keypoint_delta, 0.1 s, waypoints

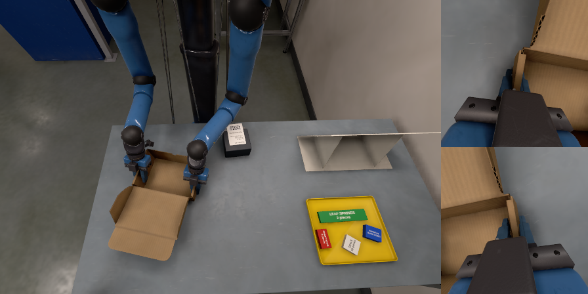R -334 859 288, -7 89 -44, -98 2 20, 23. L -94 869 238, -9 90 -42, -98 0 20, 13. Base. Camera 894, 1 89 46, 100 -2 0

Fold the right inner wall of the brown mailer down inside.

R496502499483501505509499499 L500504501509500497490500501 B500500500
